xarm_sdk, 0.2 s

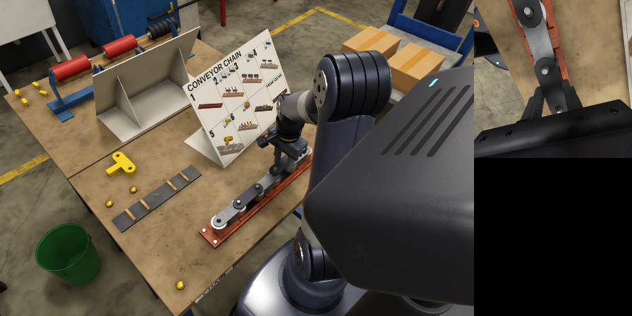R 333 -205 80, 0 0 -100, 100 0 0, 35. Base. Camera -18 335 858, 46 -45 -77, -70 -71 0
arm.set_servo_cartesian([333.5, -204.6, 80.0, 180.0, 0.0, 90.3])
arm.set_gripper_position(267)
base.move(0.0, 0.0, 0.0)

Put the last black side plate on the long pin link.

arm.set_servo_cartesian([333.6, -204.6, 67.8, 179.9, 0.1, 90.3])
arm.set_gripper_position(0)
base.move(0.1, 0.0, 0.0)
